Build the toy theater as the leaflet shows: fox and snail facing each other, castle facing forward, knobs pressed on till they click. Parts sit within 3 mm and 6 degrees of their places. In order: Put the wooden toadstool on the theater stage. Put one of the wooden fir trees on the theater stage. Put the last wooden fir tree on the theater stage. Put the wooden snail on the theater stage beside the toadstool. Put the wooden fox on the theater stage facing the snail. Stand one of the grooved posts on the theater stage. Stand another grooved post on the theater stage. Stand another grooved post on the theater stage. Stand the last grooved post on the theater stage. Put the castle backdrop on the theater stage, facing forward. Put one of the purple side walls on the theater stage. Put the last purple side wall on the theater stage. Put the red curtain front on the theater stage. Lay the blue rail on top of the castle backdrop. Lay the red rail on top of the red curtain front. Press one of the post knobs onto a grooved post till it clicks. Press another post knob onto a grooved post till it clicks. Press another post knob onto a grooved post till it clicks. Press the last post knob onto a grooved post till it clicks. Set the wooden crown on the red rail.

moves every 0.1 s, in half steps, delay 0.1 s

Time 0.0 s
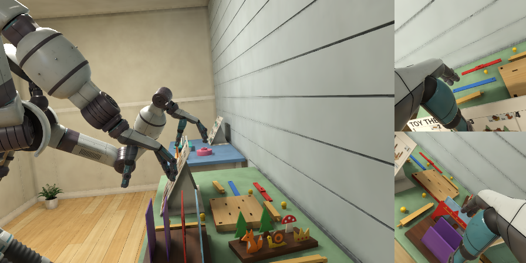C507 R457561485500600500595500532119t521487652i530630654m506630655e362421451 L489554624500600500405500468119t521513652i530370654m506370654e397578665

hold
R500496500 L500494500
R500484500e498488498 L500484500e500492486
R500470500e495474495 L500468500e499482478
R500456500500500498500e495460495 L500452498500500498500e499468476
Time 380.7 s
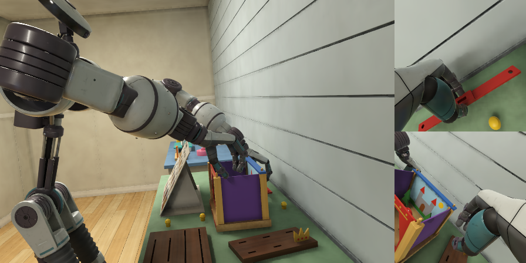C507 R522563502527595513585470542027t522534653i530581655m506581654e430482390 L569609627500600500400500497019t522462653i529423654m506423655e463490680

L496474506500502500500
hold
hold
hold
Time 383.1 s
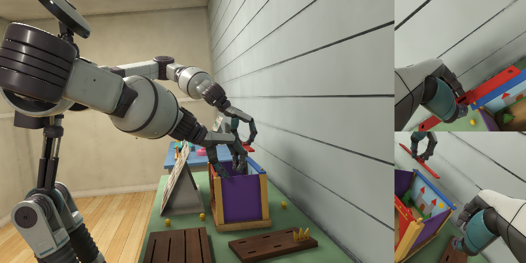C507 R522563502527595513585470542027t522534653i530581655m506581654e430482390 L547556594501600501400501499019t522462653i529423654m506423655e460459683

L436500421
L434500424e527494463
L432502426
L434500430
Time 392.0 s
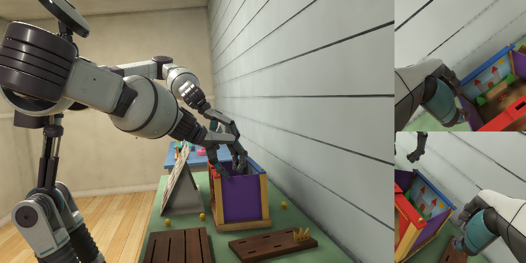C507 R522564502527595513585470542027t522534653i530581655m506581654e430481390 L526556586501600500400501509039t522472653i530412655m505412655e456458687

L556514579500512502500
L560520577500516500500
L564528573500516500500e480526520
L564536571500516500500e486538518
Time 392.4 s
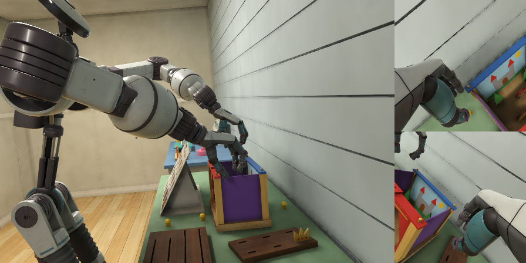C507 R522563502527595513585469542027t522534653i530581655m506581654e430481390 L538558601500600501402500518039t522472653i530412655m505412655e449458693

L555550563498516500500
L545566553498516498500
L535580535500512498500
L526592519500508498500
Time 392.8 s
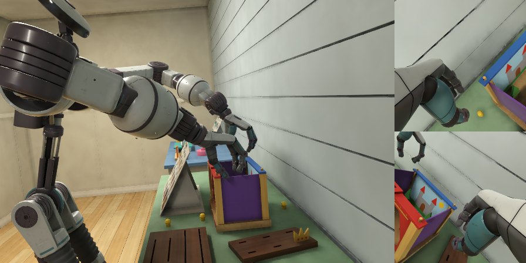C507 R522564502527595513585470542027t522534653i530581655m506581654e430482390 L549568614500600500404500529039t522472653i530412655m505412655e448465695

L516600504500504500500e530548479
L508600498
L502592492
L500582492500500498500
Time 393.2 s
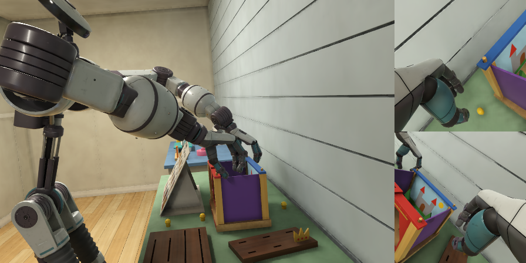C507 R522564502527595513585470542027t522534653i530581655m506581654e430482390 L553587617500600500406499533039t522472653i530412655m505412655e454474691

L502570492
L500564494
L500554496e510534486
L496548498
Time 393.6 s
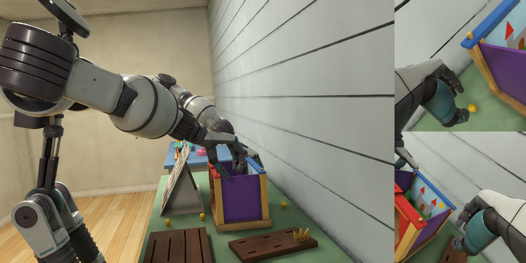C507 R522563502527595513585470542027t522534653i530581655m506581654e430482390 L554602615500600500406500533039t522472653i530412655m505412655e457485688

L498538498
L498534498
L502520498
hold
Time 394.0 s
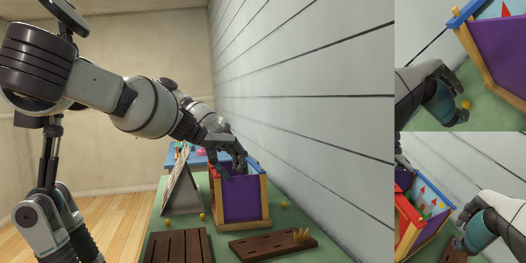C507 R522564502527595513585470542027t522534653i530581655m506581654e430481390 L553610615500600500406500533039t522472653i530412655m505412655e458490686

hold
hold
L500508498
L502518498
L502524496
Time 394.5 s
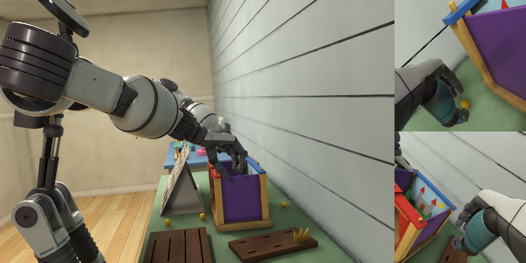C507 R522563502527595513585470542027t522534653i530581655m506581654e430481390 L553611615500600500406500533039t522472653i530412655m505412655e458491685

L502522498500502500500
L502520498
L502520498
L500518498
